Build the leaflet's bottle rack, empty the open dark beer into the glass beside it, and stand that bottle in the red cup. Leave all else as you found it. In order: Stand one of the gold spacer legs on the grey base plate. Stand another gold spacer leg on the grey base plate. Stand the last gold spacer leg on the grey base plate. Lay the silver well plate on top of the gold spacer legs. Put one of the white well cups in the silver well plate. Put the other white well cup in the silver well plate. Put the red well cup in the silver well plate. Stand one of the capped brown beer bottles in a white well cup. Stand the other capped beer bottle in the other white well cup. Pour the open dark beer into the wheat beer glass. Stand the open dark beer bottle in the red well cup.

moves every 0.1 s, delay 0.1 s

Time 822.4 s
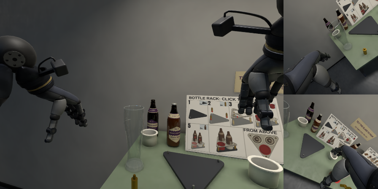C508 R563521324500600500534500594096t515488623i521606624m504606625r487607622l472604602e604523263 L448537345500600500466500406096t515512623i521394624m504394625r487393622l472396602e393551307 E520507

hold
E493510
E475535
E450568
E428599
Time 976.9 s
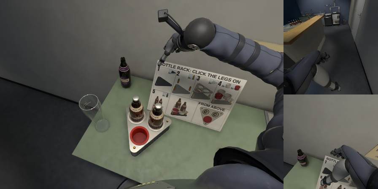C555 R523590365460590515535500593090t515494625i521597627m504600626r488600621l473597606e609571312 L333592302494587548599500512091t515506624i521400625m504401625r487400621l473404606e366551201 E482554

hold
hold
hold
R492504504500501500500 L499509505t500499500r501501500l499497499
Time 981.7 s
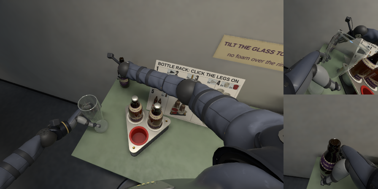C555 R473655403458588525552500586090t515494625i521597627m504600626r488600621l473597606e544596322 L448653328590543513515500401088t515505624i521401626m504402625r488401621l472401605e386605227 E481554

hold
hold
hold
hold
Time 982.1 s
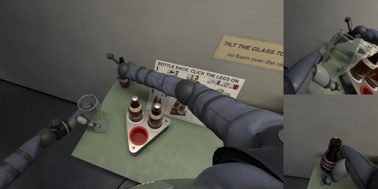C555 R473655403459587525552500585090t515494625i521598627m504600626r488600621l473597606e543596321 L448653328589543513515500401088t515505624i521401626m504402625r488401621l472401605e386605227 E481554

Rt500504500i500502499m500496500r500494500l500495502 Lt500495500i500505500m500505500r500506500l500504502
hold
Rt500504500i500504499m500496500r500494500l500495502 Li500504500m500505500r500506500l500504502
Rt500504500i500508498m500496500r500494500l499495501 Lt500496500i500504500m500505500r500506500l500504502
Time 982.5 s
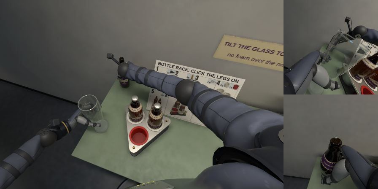C555 R473655403459588525552500585083t515498625i521596627m504597626r488595621l473590609e543596321 L448653328589543513515500401079t515500625i521406626m504406625r488407621l472404607e386605227 E481554

Rt500504500m500496500r500494500l499496500 Lt500496500i500504500m500505500r500506500l500504502
Rt500503500m500496500r500494500l500498500 Lt500496500i500504500m500505500r499505500l500504501
Rt500503500m500496500r500494500 Lt500496500i500504500m500505500r499505500l500504501
Rt500503500m500496500r500494500l499503498 Lt500496500i500504500m500505500r500505500l500504500
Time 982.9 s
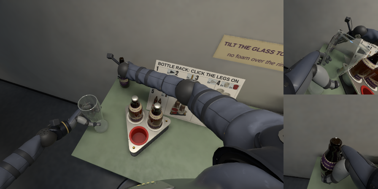C555 R473655403459588525552500585080t515502625i521603625m504592626r488588621l473583611e543596322 L448653328589543513515500401070t515496625i521411626m504412625r487413621l473411609e386605227 E481554

Rt500503500m500495500r500495500l499503498 Lt500496500i500504500m500505500r500505500l500501499
Rt500503500m500495500r500495500l499508498 Lt500496500i500504500m500505500r500505500
Rt500498500m500495500r500495500 Lt500496500i500504500m500505500r500505500
Rm500495500r500495500 Lt500496500i500504500m500505500r500499500l499497498
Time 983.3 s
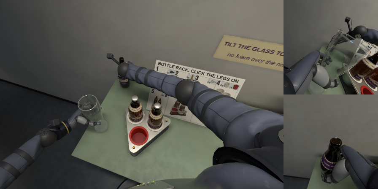C555 R473655403459588525552500585075t515505625i521603625m504586626r488581621l473586610e543596321 L448653328589543513515500401059t515491625i521416626m504418625r487418621l474417611e386605227 E481554

Rt500506500i500497501m500499499r499510500l500503499 Lt500501500i500505500m500501500r500499500l499497498
Rt501520499i500491502m500496499 Lt500501500i500505500m500499500l499492498
Rt501531496i500485503m500493498 Li500505500
Rt502531496i500486502m501490498r500503500l500499500 Lt500494500i500503500m500502500r500501500
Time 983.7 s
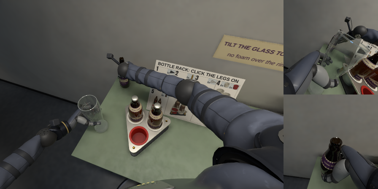C555 R473655403458587525552500586069t516508625i521596627m503587625r487588621l473591609e543596321 L448653328589543513515500401057t515491625i521421626m504419625r487418621l473414610e386605227 E481554

Rt501529495i500488501m501482497r500498500l500498501 Lt501481498i500508499m500506499r500502500l500499500
Rt501529495m501481497r500496500l500498501 Lt502470495i499514497m500509498r500504500
Rt500530494i500494500m501481497l500498501 Lt502469494i499517497m500509498r500505500
Ri500496500l500499500 Lt502469494i499519497m500512498l500501500
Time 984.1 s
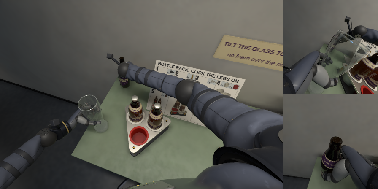C555 R473655403459588525552500585062t516510625i521588628m504587625r487587621l473589609e543596321 L448653328589543513515500401051t515487624i521422625m504420625r487419622l473411609e386605227 E481554

Ri500497500
Lr501505499l500501500
Lt502469493l500502500
hold
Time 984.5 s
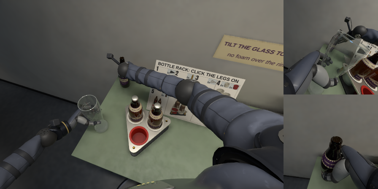C555 R473655403459588525552500585062t516511625i521588627m504587625r487586621l473585610e543596321 L448653328589543513515500401050t515487624i521423625m504421625r487420621l473412609e387605227 E481554

hold
L500489499
L499477500499500500500l500501500
L499465502496502501500
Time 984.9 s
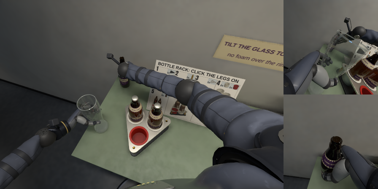C555 R473655403459588525552500585062t516511625i521588627m504587625r487586621l474585610e543596321 L448650328590543513515500401050t515487624i520423625m504421625r488420621l473414609e386604226 E481554

R501498500 L499460502491504503500e468447525
R501489500 L498465503487506504500e471440532
R500478500 L498474503485507505500l500501500e481445533
R500465499502496498500 L499478502483507505500
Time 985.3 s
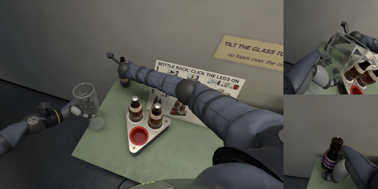C555 R474653403459588525552500585062t515511624i521588627m504588625r487586621l474585610e544596321 L448636328588547500508486401050t515487624i520423625m504421625r488420621l473415609e374585235 E481554

R503458495502492495500 L498477501483507506500
R505463493502489493500 L497478501484507506500
R504473493503487491500 L497479502484507506500
R504479492503486490500 L499479502483508505500
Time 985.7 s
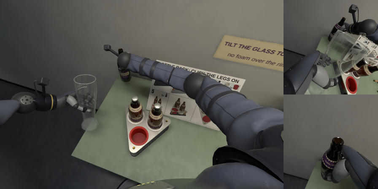C555 R475639402463590522541494591062t515511624i521588627m504588626r487586621l473585610e550592325 L446628328583551479500461408050t515487624i520423625m504421626r488420621l473416609e372568247 E481554

R505478493503486491500e517487507 L499479503483508505500
R506479493503487491500e517486507 L500479503484507505500
R507481491503487491500e516488506 L500479502485507505500
R506481490503486491500e515490504 L500483500488506504500
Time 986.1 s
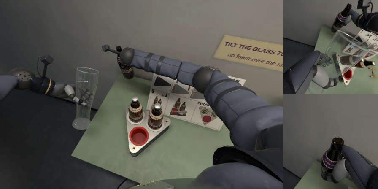C555 R477631398472594520520485597062t515511624i521588627m504588626r487586621l473585610e557587327 L445619329576549457495439421050t515487624i520423625m504421626r488419621l473416609e375560257 E481554

R505482490503486491500e513489504 L501488500492504503500
R504483490503487491500e512488504 L501494499496502502500
R503484490503487491500e512488504
R503484491503486491500e511487504
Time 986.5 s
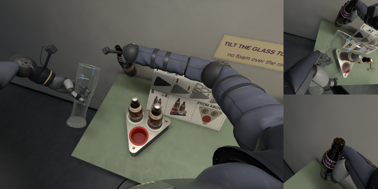C555 R479626395482596519497480598062t515511625i521588627m504588626r487586621l473585610e563583328 L445616329572547449493431428050t515487624i520423625m504421626r488419621l473416609e378556263 E481554

R503486491503486491500e510488503
R503487491503486492500e510489502
R504488490503487492500e510489502
R504488490503487491500e509487503
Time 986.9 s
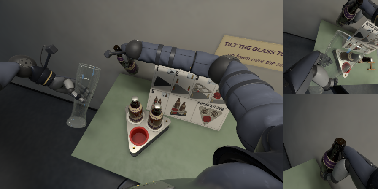C555 R481621392490597520474478594062t516511625i521588627m504588626r487586621l473586610e568578330 L445616329572547449493431428050t515487624i520423625m504421626r488419621l473416609e378556263 E481554

R504487490503486491500
R503487489503486491500
R503487489503486491500
R502488489504486491500
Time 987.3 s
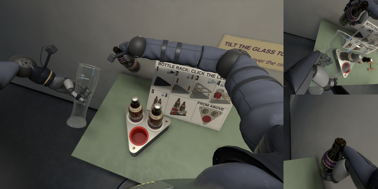C555 R482617388499597523452479585062t516511625i521588627m504588626r487586621l473586610e572573330 L445616329572547449493431428050t515487624i520423625m504421626r488419621l473416609e378556263 E481554

R502489489504487491500
R500488491503487491500t498529494m500480496 Lt503469494i500518497m500511497r499504500l500501500
R496487493503487491500
R491487496503487491500
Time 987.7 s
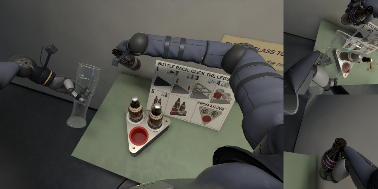C555 R483613385507596528433483572062t517511625i521588627m504588626r487586621l473586610e574569331 L445616329572547449493431428050t515487624i521423625m504421626r487419621l473417609e378556263 E481554

R486487498504487490500e487486506
R483486501504487490500e482484507
R481487502504487490500e481486506
R479488499504488490500e476486506
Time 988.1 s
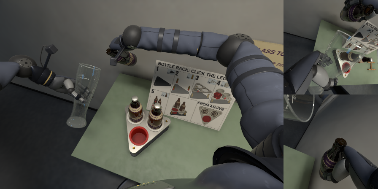C555 R477609385514593535418491556062t517511625i521588627m504588626r487586621l473586610e569563334 L445616329572547449493431428050t515487624i521423625m504421625r487419622l473417609e378556263 E481554

R478491495504489491500
R482496489503493494500
R488501484502497497500t497528495i501496501
R494501488
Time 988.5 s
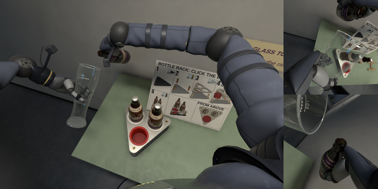C555 R469608383520589541411499545062t517512625i521588627m504588626r487586621l473586610e560559335 L445616329572547449493431428050t515487624i521423625m504421625r487419622l473417609e378556263 E481554

R499498495
hold
hold
hold
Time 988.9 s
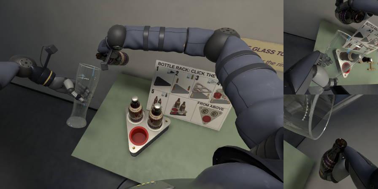C555 R467608381520589541410499544062t517511625i521589628m505588626r487586621l473587610e559560335 L445616329572547449493431428050t515487624i521423625m504421625r487419622l473417609e378556263 E481554

hold
R500496497 L500497497
R501496496
Rt496529494i500496500m500480497
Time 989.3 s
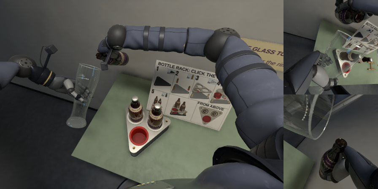C555 R467608381519589541410499544062t517511625i521589628m505588626r487586621l473587610e559560335 L445616329572547449493431428050t515487624i521423625m504421625r487419622l473417609e378556263 E481554

L500498498
hold
hold
R500493497506500498500
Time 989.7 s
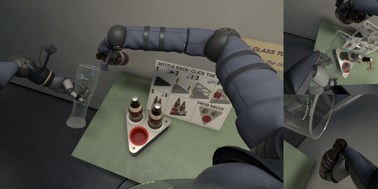C555 R468608381519589541410499544062t516511625i521588627m505588626r487586621l473587610e559560335 L445615329572547449493431428050t515487624i521423625m504421625r487419622l473417609e378556263 E481554

R499490496511500495500
R498489494512500494500 L501498498
R497490492512501494500
R497491491513501493500
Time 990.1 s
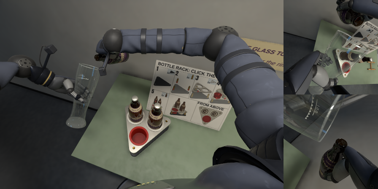C555 R467605380525581552410499544062t516511625i522588627m505588626r487586621l473587610e557559336 L445615328572547449493431428050t515487624i521423625m504421625r487419622l473417609e378556263 E481554

R497491490513501493500 L501499499500501501500
R497491490512501494500
R498491491512500494500
R499491493511500495500e490495500
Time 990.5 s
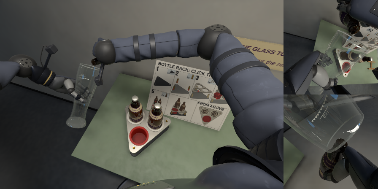C555 R466602377533568565411499546062t516511625i522588627m505588626r487586621l473587610e553558336 L445616329571547448493431428050t515487624i521423625m504421625r487419622l473417609e378556263 E481554

R499492495509500496500e491495500
R500493496508500496500t502532493i499491500m499482497r500497500e492496500 L500498498
R500493497507500496500e493497500
R500492498507500496500e494496500
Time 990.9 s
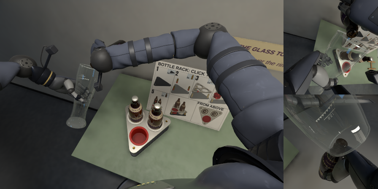C555 R466600376537557573411499545061t518512625i521587627m505588626r487584621l473587610e549557336 L445616328571547448493431428050t515487624i521423625m504421625r487419622l473417609e378556263 E481554

R500492498507500496500e494496500
R500493497506500497500e496497500
R501494497505500498500t497533493i499491500m499482497e498498500
R500494497504500498500e498497500
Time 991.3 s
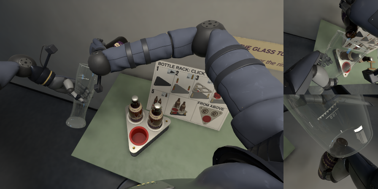C555 R466597376539549578411500545061t521512625i521588627m505588626r487583621l473587610e547555336 L445615328571547448493431428050t515487624i521423625m504421625r487419622l473417609e378556263 E481554

R500494498504500498500e498498500
R500495498504500498500e498498500
R500496497504500499500e498497500 Lm501512497r501505499l500501500
R500496498504500499500
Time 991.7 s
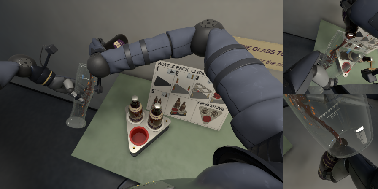C555 R466596376540544580411500545061t521512625i520588627m504588626r487583621l473587610e546555336 L445615328571547448493431428050t515487624i521423625m504421625r487419622l473417609e378556263 E481554

R500496498503500498500
R501496498503501498500
R501496497504500499500
R500495497503500499500 L500499499
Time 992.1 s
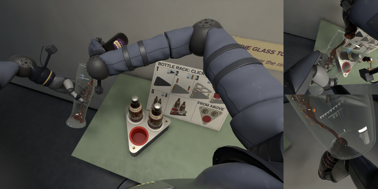C555 R466595377542540581411499546061t521512625i520588627m504588626r487583621l473587610e545554336 L445616328571547448493431428050t515487624i521423625m504421625r487419621l473418609e378556263 E481554

R500495498503500499500
R500495498503500499500
R501497498502500499500
R501497498502500499500 L501498499
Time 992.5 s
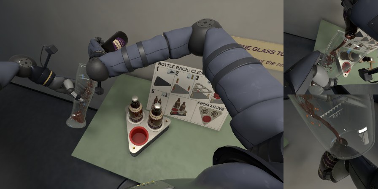C555 R466594376542537583411499545061t521512625i520588627m504588626r487583621l473587610e544554336 L445616329571547448493431428050t515487624i521423625m504421625r487419621l473418609e378556263 E481554

R501497497502500499500
R500496497502500499500
R500495498503500499500
L501499499501500500500
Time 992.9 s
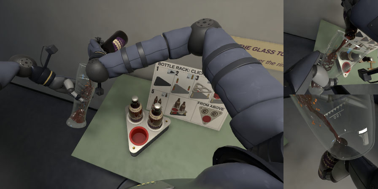C555 R466594376542535584411499545061t521512625i520588627m504588626r487583621l473587610e544554336 L445616329571547448493431428050t515487624i521423625m504421625r487419621l473418609e378556263 E481554

R501496497502500499500
R501497497502500499500
R501497497503500499500 L500498499
R501497497
